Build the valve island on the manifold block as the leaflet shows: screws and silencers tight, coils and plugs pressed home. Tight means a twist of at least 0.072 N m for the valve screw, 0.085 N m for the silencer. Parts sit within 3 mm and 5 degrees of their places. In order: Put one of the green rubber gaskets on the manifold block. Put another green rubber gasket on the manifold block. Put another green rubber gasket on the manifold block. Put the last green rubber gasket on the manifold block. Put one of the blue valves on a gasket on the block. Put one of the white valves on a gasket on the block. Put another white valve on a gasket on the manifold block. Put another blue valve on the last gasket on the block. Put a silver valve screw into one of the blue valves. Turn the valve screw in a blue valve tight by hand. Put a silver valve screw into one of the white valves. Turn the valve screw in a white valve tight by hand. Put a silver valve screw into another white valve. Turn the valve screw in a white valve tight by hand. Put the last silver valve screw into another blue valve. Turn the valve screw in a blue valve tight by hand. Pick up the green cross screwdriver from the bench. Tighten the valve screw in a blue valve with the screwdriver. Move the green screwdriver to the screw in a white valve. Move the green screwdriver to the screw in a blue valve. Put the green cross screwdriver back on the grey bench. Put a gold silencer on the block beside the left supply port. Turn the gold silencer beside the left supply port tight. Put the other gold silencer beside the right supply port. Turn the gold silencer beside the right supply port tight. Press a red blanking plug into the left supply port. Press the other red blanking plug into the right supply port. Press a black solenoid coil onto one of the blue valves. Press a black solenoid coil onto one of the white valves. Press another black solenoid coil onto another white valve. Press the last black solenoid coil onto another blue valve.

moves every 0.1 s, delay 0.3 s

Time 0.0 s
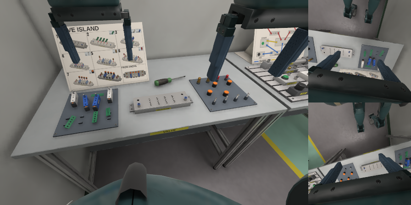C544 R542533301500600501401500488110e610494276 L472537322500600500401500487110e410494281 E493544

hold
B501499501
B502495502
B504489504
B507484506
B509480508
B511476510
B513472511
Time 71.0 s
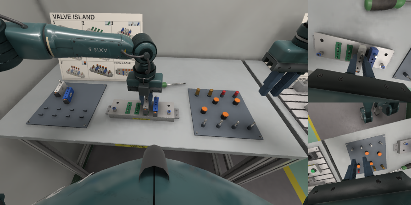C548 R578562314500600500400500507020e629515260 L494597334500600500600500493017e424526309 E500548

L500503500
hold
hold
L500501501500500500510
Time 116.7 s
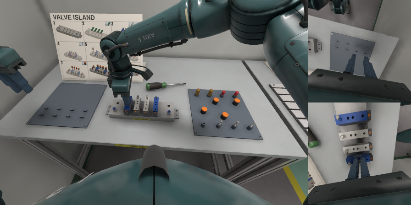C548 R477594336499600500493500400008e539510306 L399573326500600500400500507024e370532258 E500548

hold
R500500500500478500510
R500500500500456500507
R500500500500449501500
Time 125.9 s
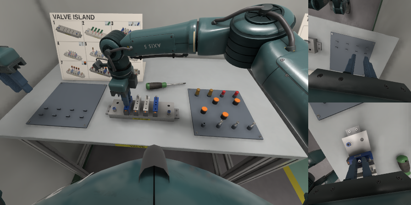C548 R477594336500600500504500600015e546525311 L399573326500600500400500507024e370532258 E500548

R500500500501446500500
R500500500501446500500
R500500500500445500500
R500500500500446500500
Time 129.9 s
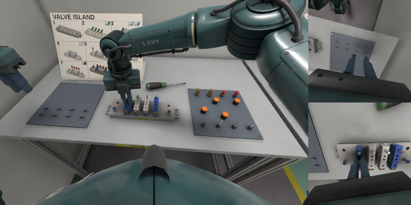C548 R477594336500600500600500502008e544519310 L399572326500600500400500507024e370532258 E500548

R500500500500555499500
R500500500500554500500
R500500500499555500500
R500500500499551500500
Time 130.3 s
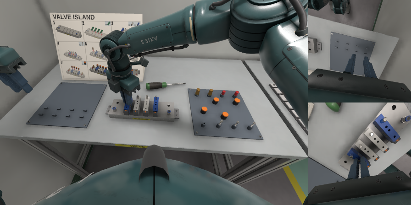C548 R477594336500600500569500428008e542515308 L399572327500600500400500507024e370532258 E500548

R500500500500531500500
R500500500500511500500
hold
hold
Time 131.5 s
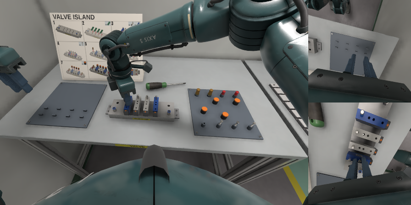C548 R477594336500600500552500415015e541514308 L399572326500600500400500507024e370532258 E500548

R500500500500451500500
R500501500501450500500e502506502
R500500500501450501500
R500500500500450501500
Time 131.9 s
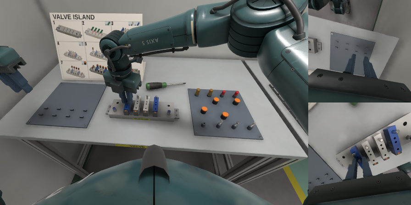C548 R477594336500600500596500473015e544518309 L399572326500600500400500507024e370532258 E500548

R500500500500450500500
R500500500500450500500
R500500500500451500500
R500500500500450501500
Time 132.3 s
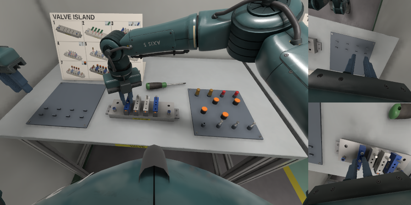C548 R477594336500600500588500547015e545521310 L399572326500600500400500507024e370532258 E500548

R500500500501450501500e502502501
R499500500501451501500
R500500500500451500500
R500500500500454500500
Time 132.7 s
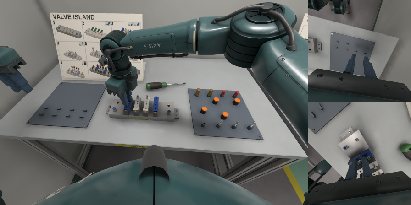C548 R477594336500600500532500595015e546525311 L399572326500600500400500507024e370532258 E500548

R500500500500471500500
hold
hold
R500500500500500500485
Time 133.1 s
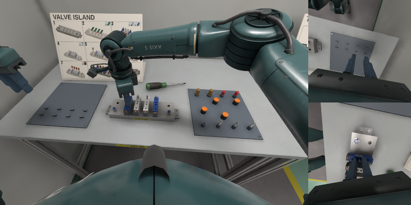C548 R477594336500600500461500592015e546527312 L399573326500600500400500507024e370532258 E500548

hold
hold
R500501500
R500501500500504500500
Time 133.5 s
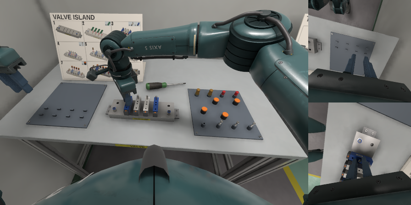C548 R477594336500600500453500588010e546527312 L399573326500600500400500507024e370532258 E500548

R500501500500523500500
R500501500500543500500
R500501500500552500500
R500501500500554500500
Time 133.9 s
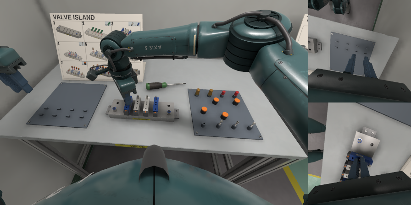C548 R477594336500600500455500589007e546527312 L399573327500600500400500507024e370532258 E500548

R500501500499554499500
R500501500499554499500e496490497
R500501500500554499500
R500501500500554500500
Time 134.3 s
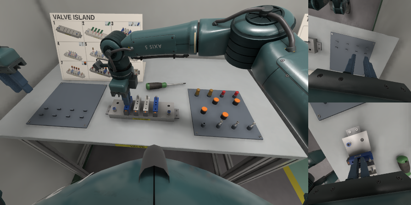C548 R477594336499600501525499597007e546525311 L399573327500600500400500507024e370532258 E500548

R500501500500554500500
R500501500499555499500
R500501500499554499500
R500501500500554499500
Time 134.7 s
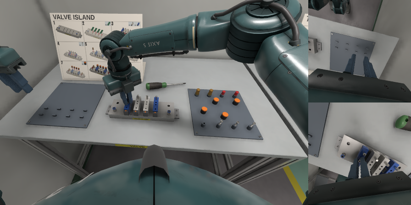C548 R477594336500600501587500549007e545521310 L399573326500600500400500507024e370532258 E500548

R500501500500554499500
R500501500500554500500
R500501500500554500500
R500501500499554499500
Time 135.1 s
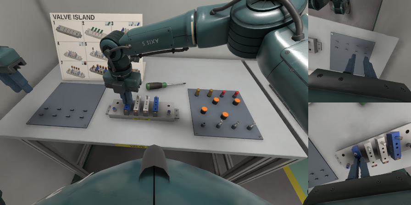C548 R477594336500600500595500469007e543518309 L399573327500600500400500507024e370532258 E500548

R500501500499554499500
R500501500500550500500
R500501500500531500500
hold
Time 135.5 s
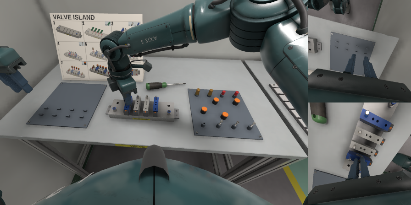C548 R477594336500600500542500409007e541514308 L399573327500600500400500507024e370532258 E500548

hold
R500501500500500500500
hold
hold
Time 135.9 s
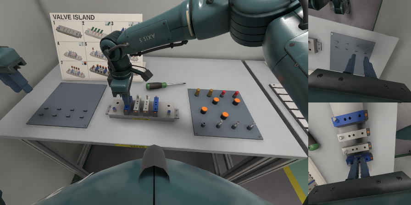C548 R477594336500600500495500400007e540512307 L399573327500600500400500507024e370532258 E500548

R500501500500499500510
R500501500500499500508
hold
hold
R500498500
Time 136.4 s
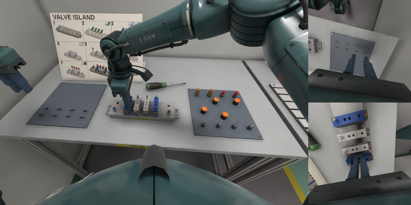C548 R477594336500600500495500400010e540512307 L399573327500600500400500507024e370532258 E500548

R500490500
R501483500500498500504
R504483500500485500500
R510487498500471500500
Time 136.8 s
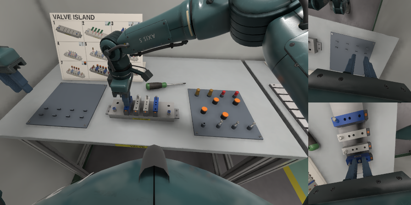C548 R477593335500600500495500400015e540512307 L399573326500600500400500507024e370532258 E500548

R524492495500462500500
R536494492500458500500
R546496490500460500500
R550498489500463500500e550492496
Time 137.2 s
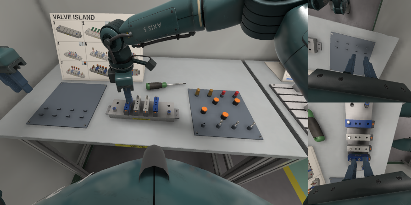C548 R480587335500600500525500403019e544509306 L399573326500600500400500507024e370532258 E500548

R552499489500463500500
R551500489500460500500
R550500489500457499500
R549500489500455499500
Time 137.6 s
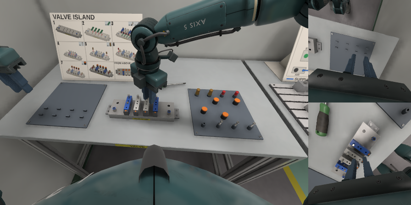C548 R501585330500600500575501434019e564506306 L399573326500600500400500507024e370532258 E500548

R548500489499455499500
R550500489499455499500e547508479
R550500489500457500500e546508474
R551501489500459500500e546510470
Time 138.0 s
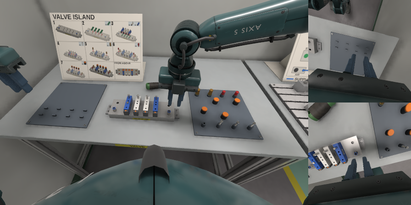C548 R522585325500600501600500494019e586507302 L399572326500600500400500507024e370532258 E500548

R550504489500459500500e543514468
R548507490500457500500e539517467
R540511491500455499500e530517472
R531514493500455499500e521517479
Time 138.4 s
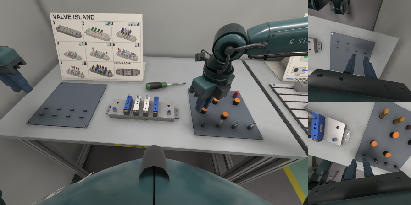C548 R544586320500600501583500555019e607512291 L399572327500600500400500507024e370532258 E500548

R519517496500458500500e513513487
R510516498500466500500
R504509499500480500500
R501503500
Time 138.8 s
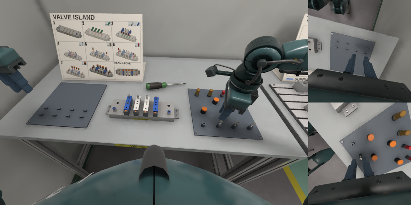C548 R560591316500600501532499595019e621519278 L399573327500600500400500507024e370532258 E500548

hold
hold
R499505500500500499500
R499509500
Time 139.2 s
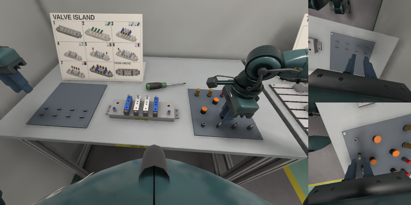C548 R562595316499600501507499600019e623522276 L399573326500600500400500507024e370532258 E500548

R500510500
R500508500
hold
hold
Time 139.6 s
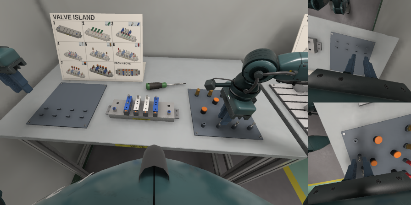C548 R562597316500600501507499600019e622522277 L399573326500600500400500507024e370532258 E500548

R500500500500500500481
hold
hold
hold
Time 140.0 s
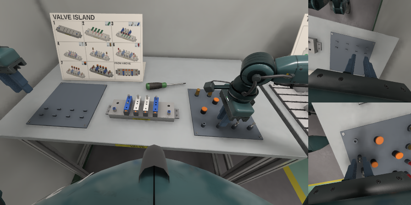C548 R562599316500600501507499600018e622523278 L399573326500600500400500507024e370532258 E500548

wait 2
R501490500
R500478500
R494468501500496500500
R486464503500492500500
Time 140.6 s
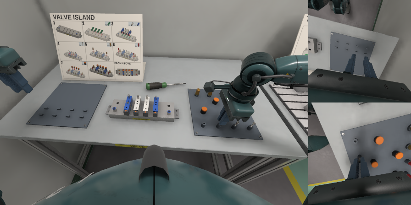C548 R562599316500600501507499600008e622523278 L399573326500600500400500507024e370532258 E500548

R472468507499491500500e480478518
R460476510499491500500
R453486511500491500500
R451493512500492500500
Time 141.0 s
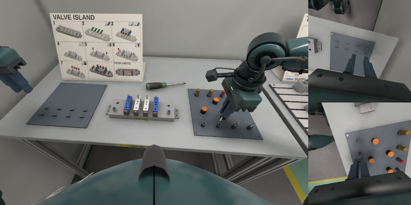C548 R559586317500600501501499600008e621519278 L399573326500600500400500507024e370532258 E500548

R450498512500493501500
R449500512500493501500e457493528
R449501512500493501500
R450500512501493501500
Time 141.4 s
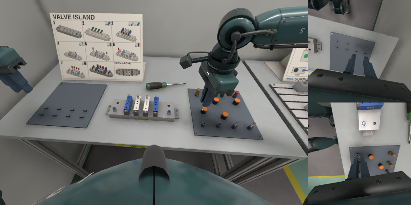C548 R540579321501600500488500599008e606511291 L399572326500600500400500507024e370532258 E500548

R450500512501493501500
R450501512500493500500
R450502512500494500500
R451502512501494501500e453505509
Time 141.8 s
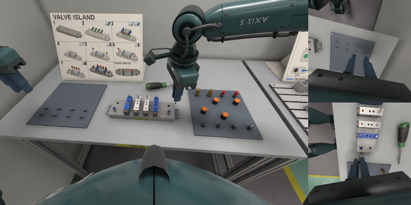C548 R518579327500600500477500597008e586510303 L399573326500600500400500507024e370532258 E500548

R457504511501493501500e458506506
R465507509500493501500e465509504
R479510506500495501500
R493511503501496500500
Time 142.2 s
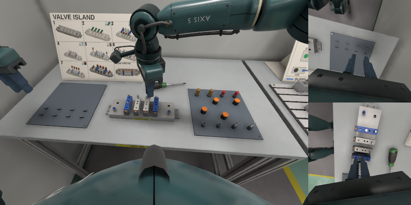C548 R496579332500600500468500595008e565512309 L399573326500600500400500507024e370532258 E500548

R500507501
hold
R500500500
hold
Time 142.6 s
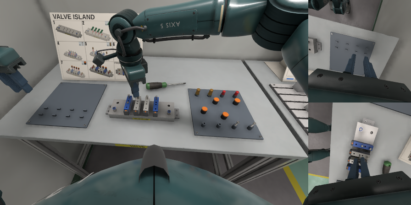C548 R486583335500600500460500592008e555515310 L399572326500600500400500507024e370532258 E500548

R500500500
R500502500
R500504501
R500506501
R500505500
R500505500
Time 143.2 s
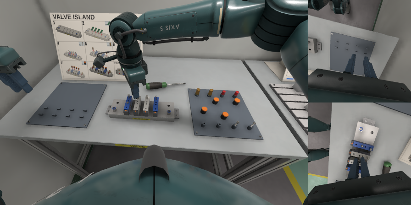C548 R486584335500600501460500591008e554516310 L399572327500600500400500507024e370532258 E500548

R500506500
R500506500
R500505499
R500505500
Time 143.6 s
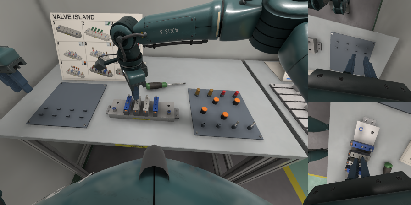C548 R486586335500600501460500591008e554517310 L399572326500600500400500507024e370532258 E500548

R500505500
R500505500
R500505500
R500505500
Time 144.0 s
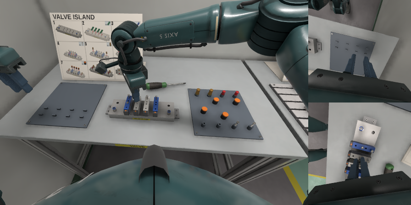C548 R486589335500600500460500591008e554518311 L399572326500600500400500507024e370532258 E500548

R500505500
R500505500
R500505500
R500505500
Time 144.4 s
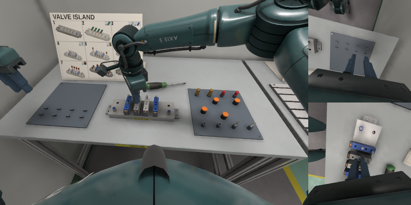C548 R486591335500600501460500591008e554519311 L399572326500600500400500507024e370532258 E500548

R500505500
R500503500
hold
R500500501500500500500
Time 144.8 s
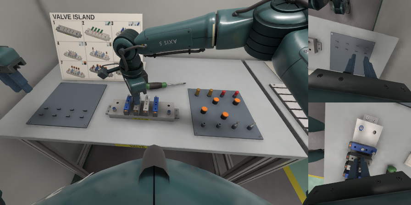C548 R486593335500600500460500591008e554521311 L399572326500600500400500507024e370532258 E500548

hold
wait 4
R500500501500522500500
R500500501501544499500
R500500501501552499500
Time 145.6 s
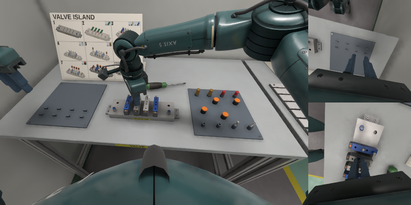C548 R486594335500600500460500591008e554521311 L399572327500600500400500507024e370532258 E500548

R500500501500553500500
R500500501500553500500
R500500501501552499500e495489496
R500500500501552499500
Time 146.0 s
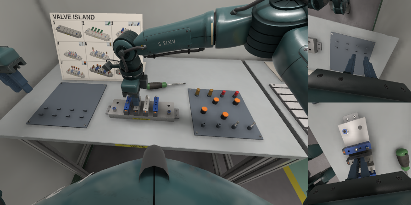C548 R486594335501600500520500598008e553519311 L399572327500600500400500507024e370532258 E500548

R500500500500552500500
R500500500500553500500
R500500500500553499500
R500500500500552499500
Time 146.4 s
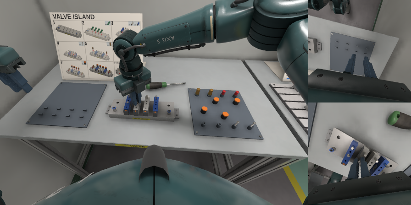C548 R486593335501600500584499554008e551515310 L399572326500600500400500507024e370532258 E500548

R500500500501552499500e491487494
R499500500501552499500
R499500500500552500500
R499500500500552500500
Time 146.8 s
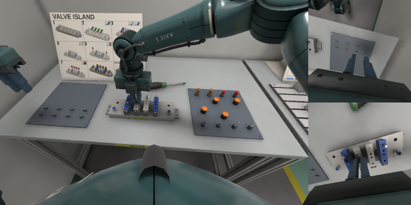C548 R486593335501600500597500477008e549511308 L399572327500600500400500507024e370532258 E500548

R499500500500552500500
R499500500501552500500
R499501501501549500500
R499500501500530500500
